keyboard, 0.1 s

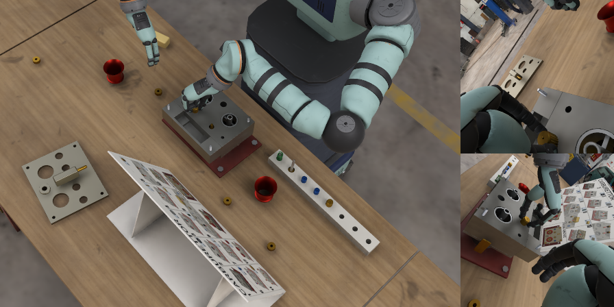R -131 1177 977, 1 100 0, 38 0 -92, 54, tips 13 6 105, 18 73 105, 3 72 105. L -12 1228 847, 0 100 0, 94 0 34, 4, tips 13 -27 104, 13 -51 105, 6 -38 59. Base. Camera 2143, 5 86 50, 100 -6 0

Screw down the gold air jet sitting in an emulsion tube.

L> x4
